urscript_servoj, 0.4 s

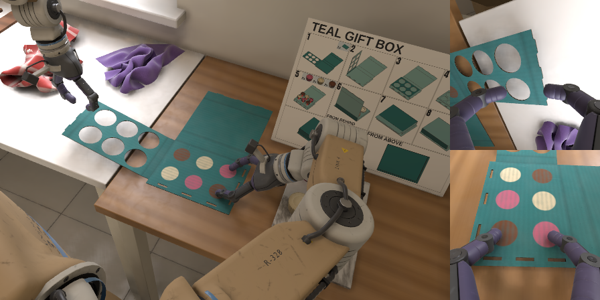R joints 77 22 -83 43 -71 36 102, 472 -132 16, -12 73 -67, 99 16 0, 61, tips 0 -39 146, 0 38 146. L joints 112 37 -112 103 -67 16 64, 410 232 89, 2 -17 -99, 5 98 -17, 43, tips 0 30 130, 0 -30 131. Torso joints 443. Base. Camera 17 -355 710, 58 30 -76, 53 -85 6
servoj([1.3382, 0.3854, -1.4517, 0.7523, -1.2335, 0.6364, 1.7807]) # right
rq_move(132) # right
set_thumb([0.000, -0.039, 0.146]) # right
set_index([0.000, 0.038, 0.146]) # right
servoj([1.9495, 0.6383, -1.9600, 1.7925, -1.1671, 0.2774, 1.1251]) # left
rq_move(167) # left
set_thumb([0.000, 0.030, 0.130]) # left
set_index([0.000, -0.030, 0.131]) # left
set_torso([0.443])
set_base([0.000, 0.000, 0.0000])

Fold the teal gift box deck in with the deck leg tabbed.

servoj([1.3313, 0.3764, -1.4644, 0.7395, -1.2245, 0.6303, 1.7761]) # right
rq_move(134) # right
set_index([0.000, 0.038, 0.147]) # right
servoj([1.8749, 0.6792, -1.9446, 1.7996, -1.1425, 0.2051, 1.2979]) # left
rq_move(168) # left
set_thumb([0.000, 0.030, 0.131]) # left
set_index([0.000, -0.030, 0.130]) # left
set_base([0.000, 0.000, -0.0001])
